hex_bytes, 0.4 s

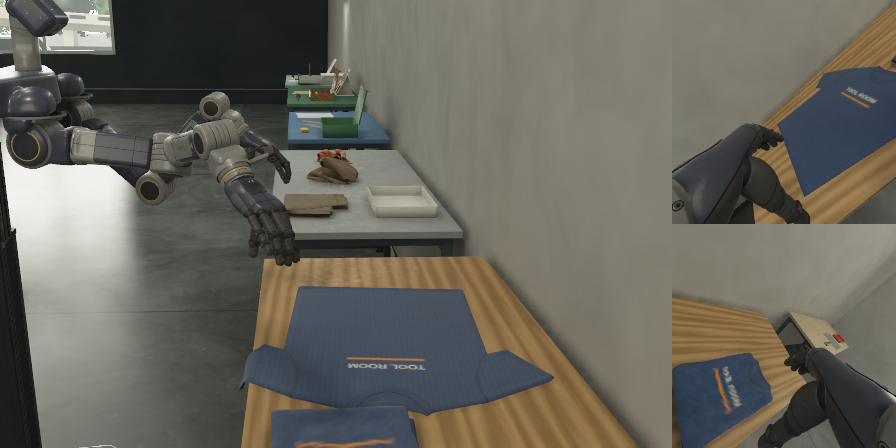R -108 388 1148, 11 98 -13, 65 -17 -74, 96, tips 15 -12 123, 21 106 124, 4 106 125, -13 107 122, -28 104 102. L -189 408 1824, 9 100 0, -99 9 7, 96, tips 15 12 123, 21 -106 124, 4 -106 125, -13 -107 122, -28 -104 102. Base. Camera 1572, 0 28 96, 100 -1 0

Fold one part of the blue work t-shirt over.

7F87FC8018008008000008008008008008008008008008008008008008008008008028057FD800800800000800800800800800800800800800800800800800800800BB568C7AC
